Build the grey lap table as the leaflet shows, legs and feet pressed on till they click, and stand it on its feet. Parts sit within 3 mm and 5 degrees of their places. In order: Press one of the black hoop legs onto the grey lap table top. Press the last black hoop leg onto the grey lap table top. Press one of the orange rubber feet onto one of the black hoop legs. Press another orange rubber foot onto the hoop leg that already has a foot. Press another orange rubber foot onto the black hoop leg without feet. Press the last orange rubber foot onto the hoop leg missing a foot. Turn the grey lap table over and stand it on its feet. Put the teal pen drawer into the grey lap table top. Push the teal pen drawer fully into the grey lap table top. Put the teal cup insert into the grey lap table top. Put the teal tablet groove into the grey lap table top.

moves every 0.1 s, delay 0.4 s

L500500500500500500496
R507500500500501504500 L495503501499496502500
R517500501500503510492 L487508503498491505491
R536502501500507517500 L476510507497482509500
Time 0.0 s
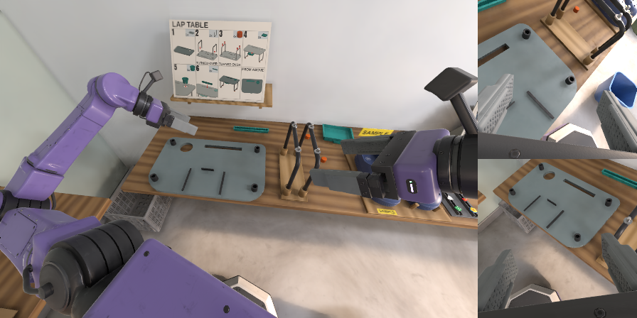C549 R540559300448564557574500567094e621540205 L461589362575563519544473414094e380588287 E527549

R555505499500512522489 L468507510495474514489
R570512494499516522500 L466494512495467517500
R577520487497519519494 L470478511495464520485
R577528480494521512500 L480463506497462521500
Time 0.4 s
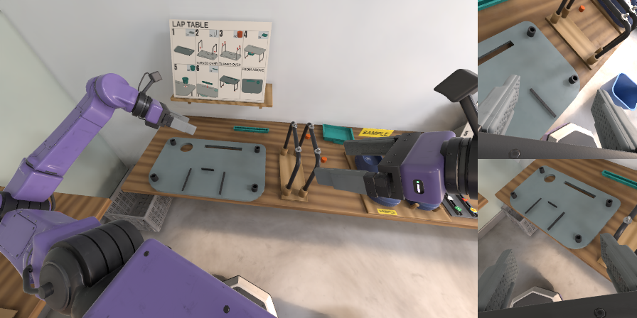C549 R543559300446561558575504566086e622542204 L459590363572565522549474417081e380588286 E527549

R575535474490523506492 L492455498500462521495
R573539470486525500500 L497460492503465518500
R573542467481528495494 L496472489505471513500
R571538468479531492500 L494485491505479507500
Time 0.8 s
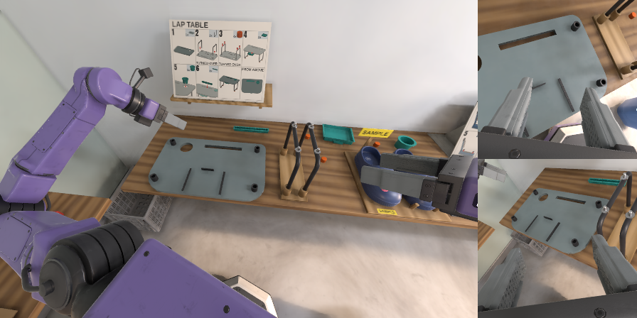C549 R567564298445549568583525550075e626564186 L447586367545580541581483444055e379585287 E527549

R567531470477534491493
R562519476478537491500
R558508483480539491491
R553496494483540489500
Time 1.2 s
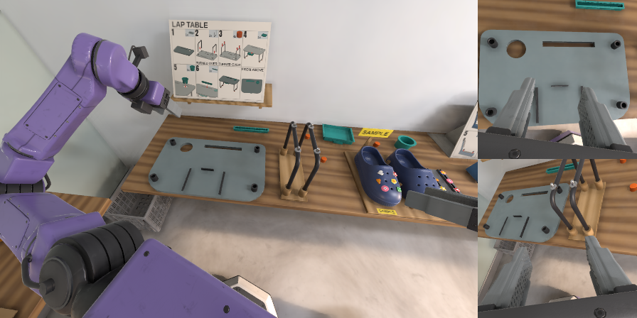C549 R590577288466561572594529520061e621579174 L446576364515583554597499475050e380577293 E527549

R547485506485538486495
R534479519488531485500
R518480529491521486500
R506486529494512489500
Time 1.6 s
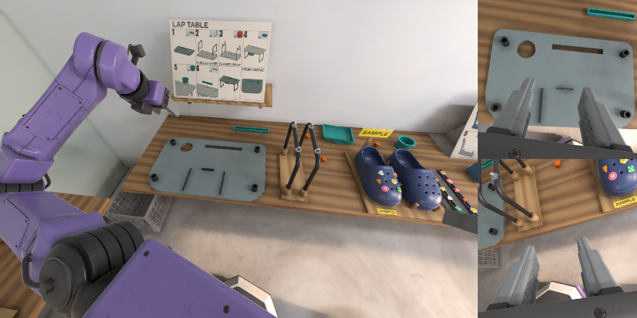C549 R607582282495576565596522481045e621580172 L445575364512582556598500480050e381577293 E527549

R500492520
L500499499
hold
hold
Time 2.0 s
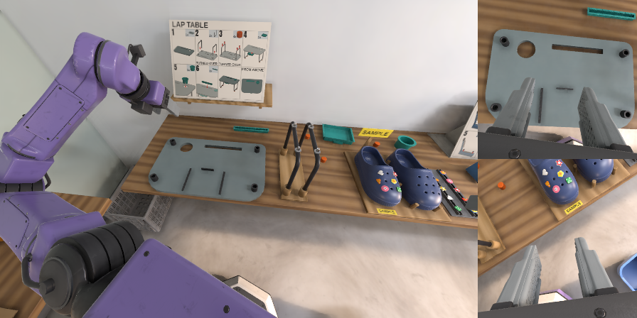C549 R617577287525582551587505450040e625567183 L445575364512582556598500480050e381577293 E527549

hold
R500501501 L500501501
R500506501e501508501 L500506501e500506500
R500514500e501516500 L500514500e500514500
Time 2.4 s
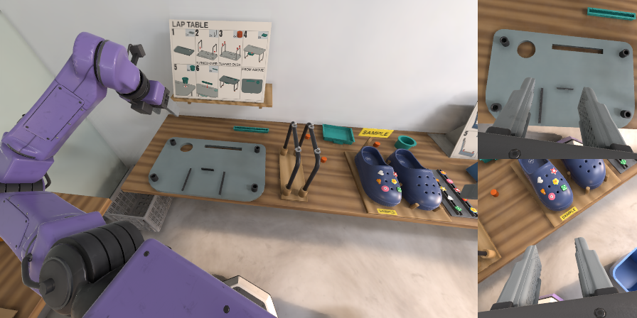C549 R617575291530582549585500447040e626560190 L445575364512582556598500480050e381577294 E527549

R500524499e500524500 L500523499e499522498
R500529500e500528499 L500530500e499528498
R500529500e500529500 L500531500e500529499
R500524500e500527501 L500525500e501527501
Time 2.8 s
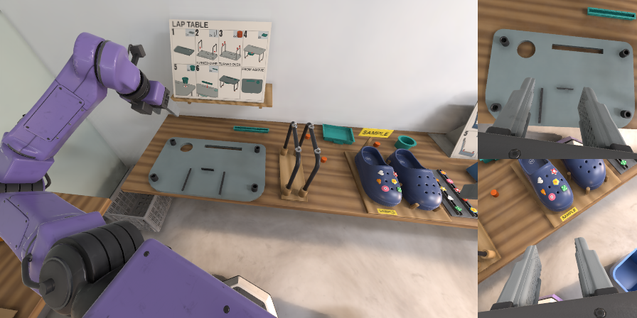C549 R617576291530582549585500447040e626561190 L445576364512582556598500480050e381577293 E527549

R500515500 L500515500e502518503
Le500509502
hold
hold
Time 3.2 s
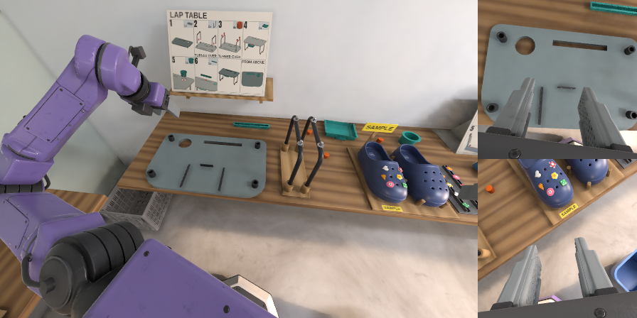C549 R617576291530582549585500447040e626561190 L445576364512582556598500480050e381577293 E527549

hold
R500501500
hold
L506501500500500500503
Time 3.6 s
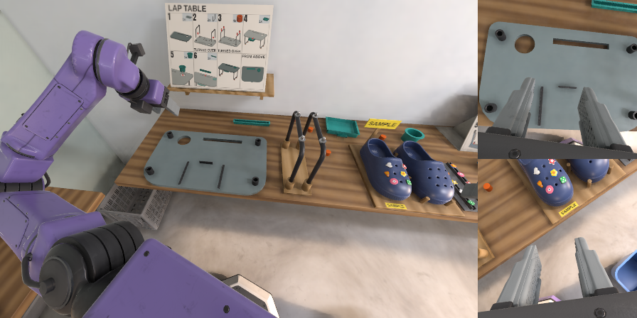C549 R617575291530582549585500447040e626561190 L445575364512582556598500480050e381576293 E527549

L519502500
L537503501
L555504501500499501495
L567505502500498501493
L574504501
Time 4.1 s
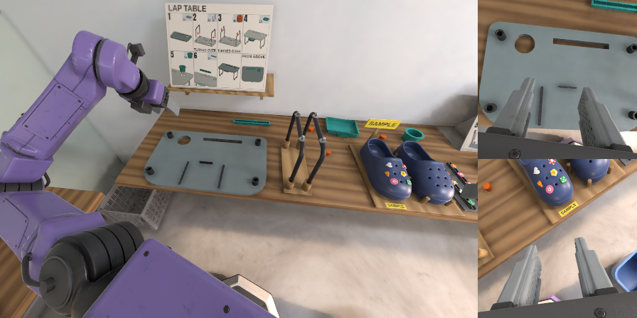C549 R617575291530582549585500447040e626561190 L445575364512582556598500480050e381576293 E527549

L576504501501498500500
L577503501
L577503501501499499500
L578503501501499499500
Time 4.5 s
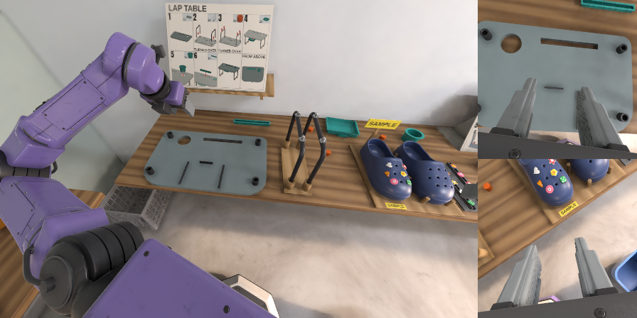C549 R617575291530582549585500447040e627561190 L460576364511582556598500480046e386569302 E527549

L578503501501499499496
L578503500501498499500
L577503501
L577503501500498499500
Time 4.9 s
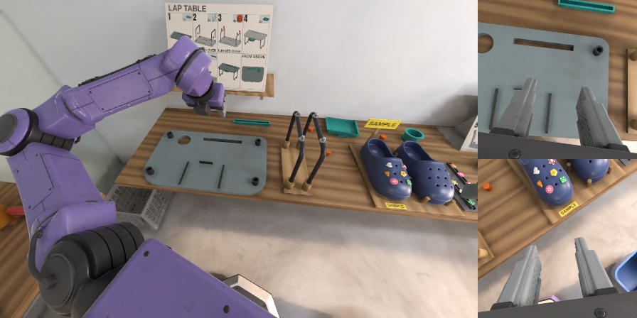C549 R617575291530582549585500447040e626561190 L487577365509582557598501483046e405554319 E527549

L577504502
L577505502501498500500
L577507502501498500503
L575510503
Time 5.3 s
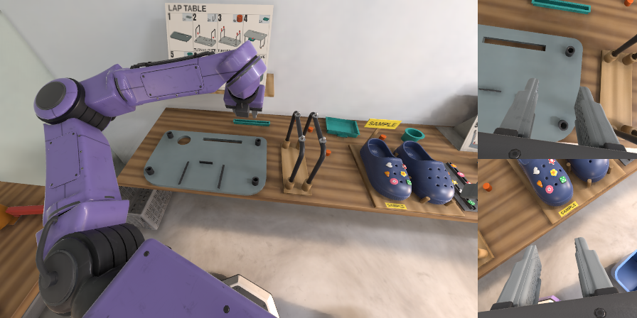C549 R617575291530582549585500447040e626561190 L511578365508581557599501485042e427546327 E527549

L567513504501498499495
L552516506
L534515506
L517510505501499499500
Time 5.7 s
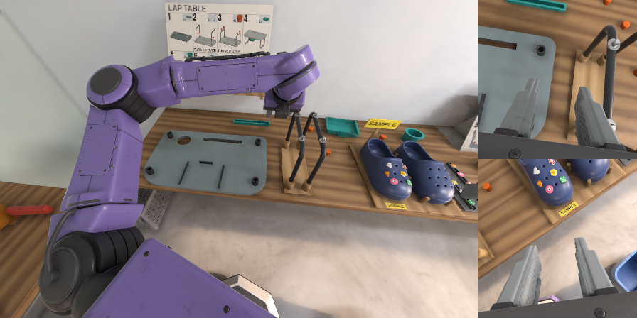C549 R617575291530582549585500447040e626561190 L535580366506581558599501487045e452544329 E527549

L506505503
hold
hold
hold
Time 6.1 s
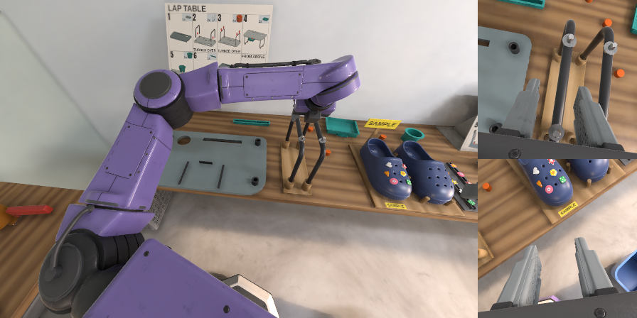C549 R617575291530582549585500447040e626561190 L551584367506581558599501489040e464546328 E527549

hold
hold
L500510505
L501521510
L501532514
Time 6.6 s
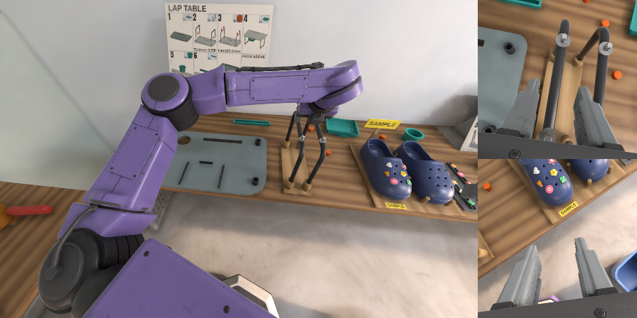C549 R617575291530582549585500447040e626561190 L553585368506581559599500489040e466547328 E527549

L501536515e501524508
L501534512
L501528508
L500518505
L500509502
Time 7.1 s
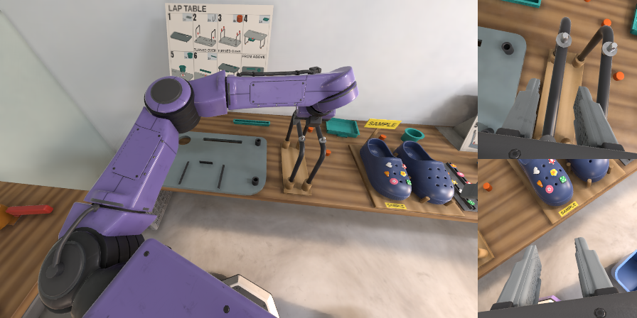C549 R617575291530582549585500447040e626561190 L553590371506581559599501489040e466550329 E527549

hold
hold
hold
L500500500500500500460
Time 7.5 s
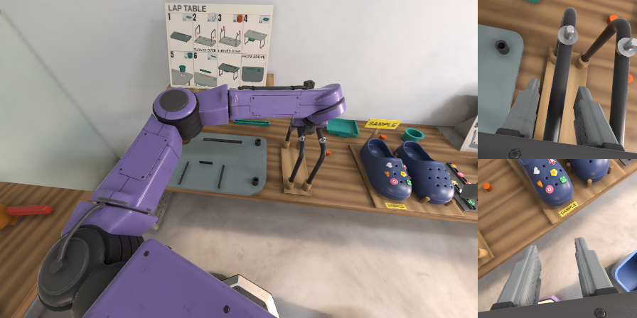C549 R617575291530582549585500447040e626561190 L553600374506581558599501489040e467556330 E527549

hold
hold
hold
hold
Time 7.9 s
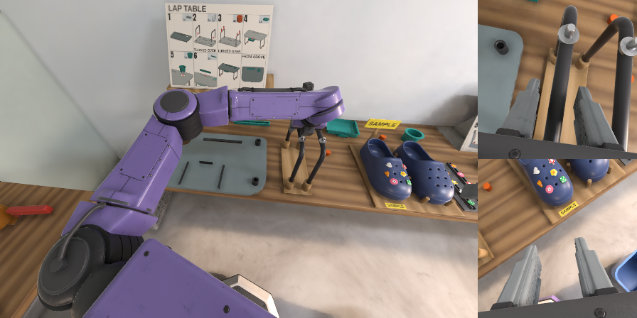C549 R617575291530582549585500447040e626561190 L553601374506581559599500489040e467557331 E527549

hold
L500503500500500500500
hold
hold
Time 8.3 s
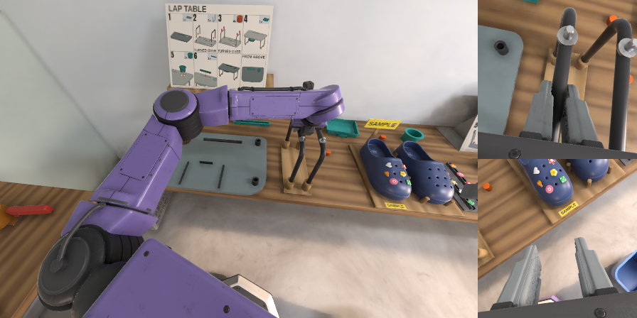C549 R617575291530582549585500447040e626561190 L553600374506581559599500489015e467557331 E527549

L500489500
L500476500
L500460500
L497450500
L483449501
L466453503
L446465506
L433476508
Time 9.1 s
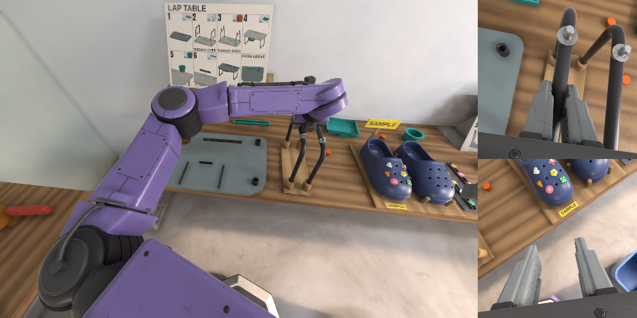C549 R617575291530582549585500447040e626561190 L553595374506581558599500489015e467554329 E527549

L425485509500500500500
L423490509
L422494508
L422496508
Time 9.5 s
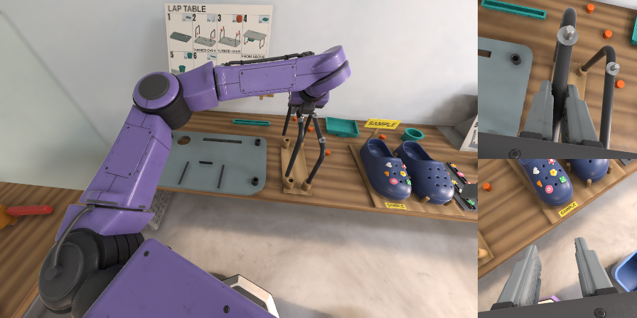C549 R617575291530582549585500447040e626561190 L543579375506581559599500489015e454546329 E527549

L422498508
L421499509
L421500509500500500500
L422501509
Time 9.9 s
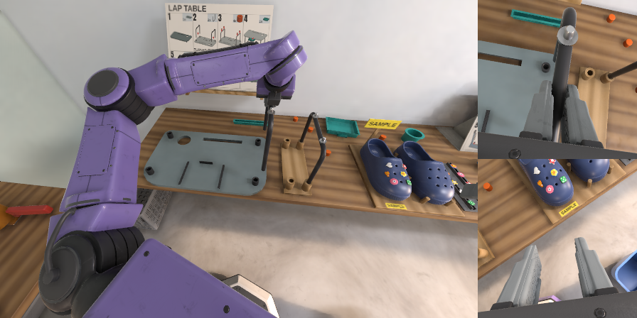C549 R617575291530582549585500447040e626561190 L522576378507580559599500489015e437546329 E527549

L422502509
L422503509
L422504509
L422505508
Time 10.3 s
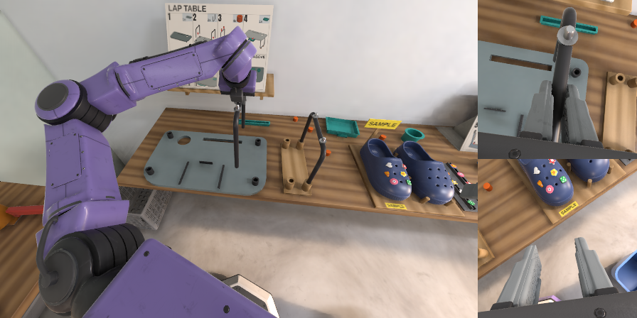C549 R617575291530582549585500447040e626561190 L497575380507581559599500489015e415550324 E527549

L422506508
L422507508
L422509509
L422510509
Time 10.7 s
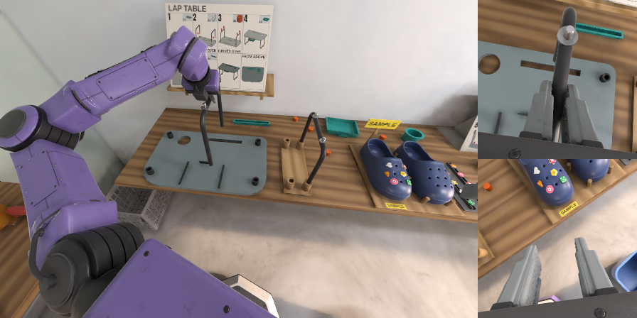C549 R617575291530582549585500447040e626561190 L469576384507580559599500488015e395561311 E527549

L423512509500500500500
L423513509e483525469
L425516509
L429519508
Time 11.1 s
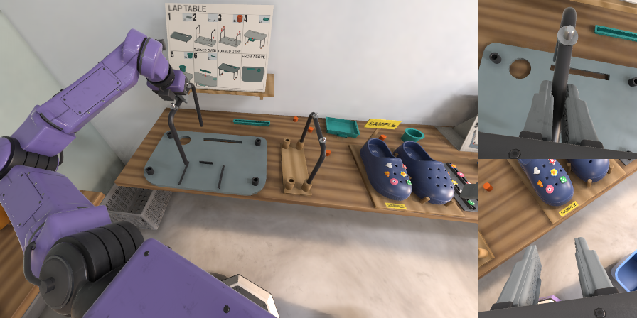C549 R617575291530582549585500447040e626561190 L445579386507581559599500488015e385571301 E527549

L443522506
L459522504
L478517502
L490509500
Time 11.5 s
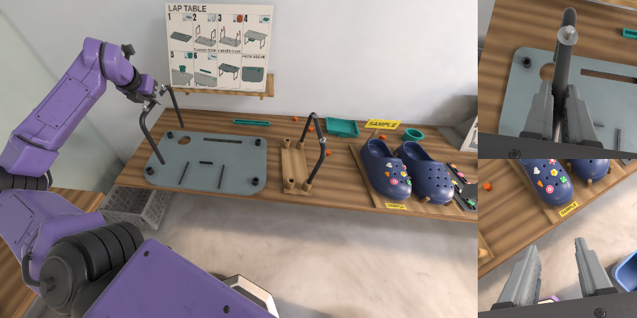C549 R617575291530582549585500447040e626561190 L424583389507581559599500488015e381578293 E527549

hold
hold
hold
hold
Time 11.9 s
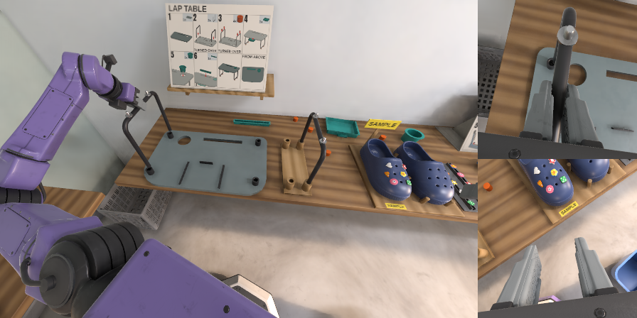C549 R617575291530582549585500447040e627561190 L408590391507581559599500488015e379583287 E527549

L500501500
L500503500
L500505500
L500506499
L500509499
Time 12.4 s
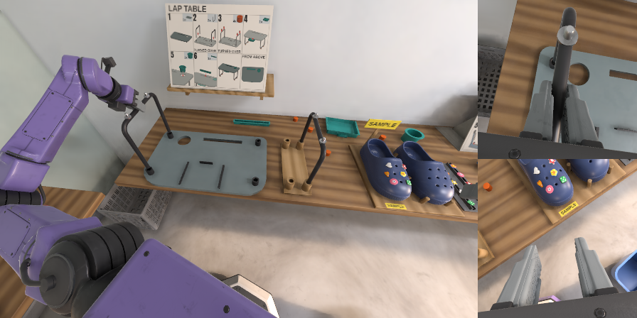C549 R617575291530582549585500447040e626561190 L407591390507581559599500488015e379583287 E527549

L500511499
L500513499
L500514500
L500515500500500500500
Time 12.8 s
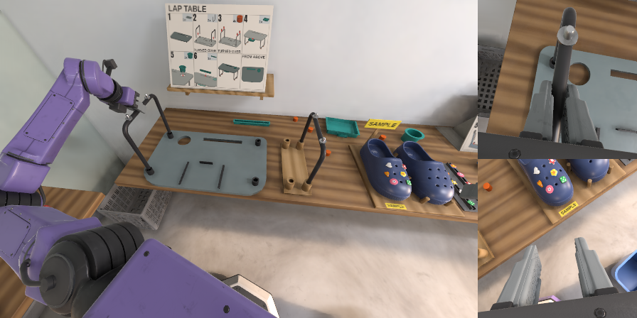C549 R617575291530582549585500447040e626561190 L407593390507581559599500488015e379583286 E527549

L500514500
L500514500
L501513500
hold
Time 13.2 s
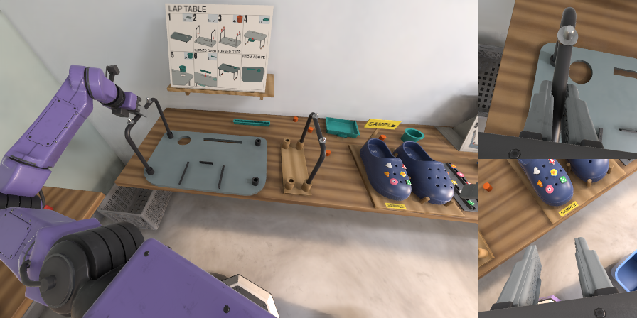C549 R617575291530582549585500447040e626561190 L407597390507581558599500489015e379584285 E527549

L500505500
hold
L499504500
hold
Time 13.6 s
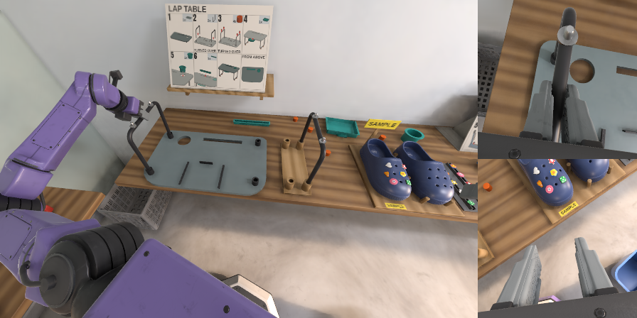C549 R617575291530582549585500447040e626561190 L407600391506581558599501489015e378585284 E527549

hold
L500500500
L500497500
L500496500
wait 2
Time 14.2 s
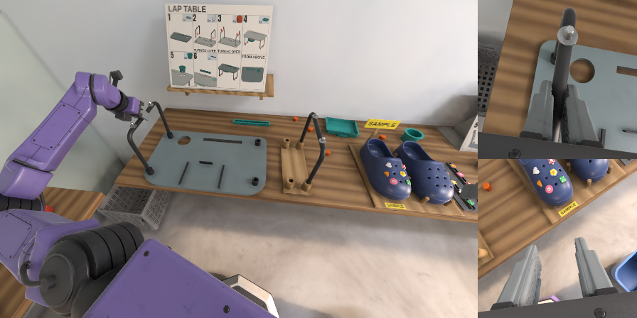C549 R617575291530582549585500447040e626561190 L407600391506581558599501489015e378585284 E527549

hold
hold
L500498499
hold
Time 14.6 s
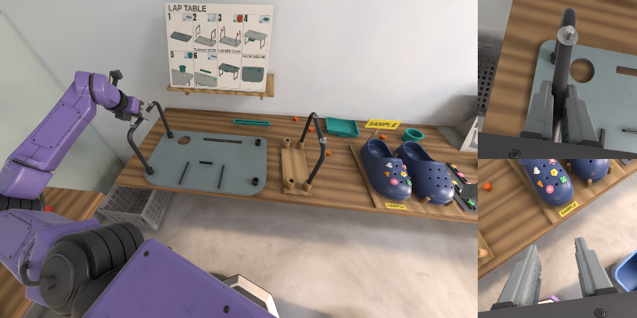C549 R617575291530582549585500447040e627561190 L407600390506581558599500489015e378585284 E527549

hold
hold
L500499499
hold
hold
hold
L500499499500500500525
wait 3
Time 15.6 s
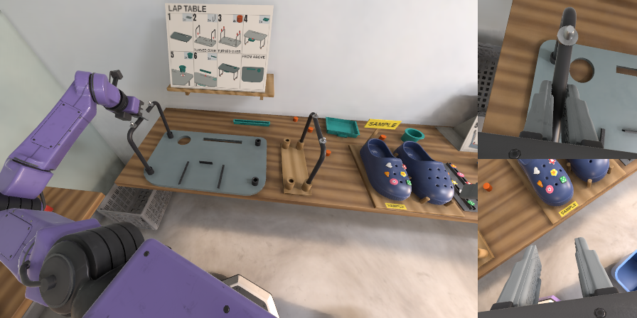C549 R617575291530582549585500447040e626561190 L407600391507581558599500488015e378585284 E527549

hold
R495501508500499500500 L500492498
R487502520500498500500 L500478495
R477503537501496500500 L505464489
R467504552501494500500 L513455483500502500500
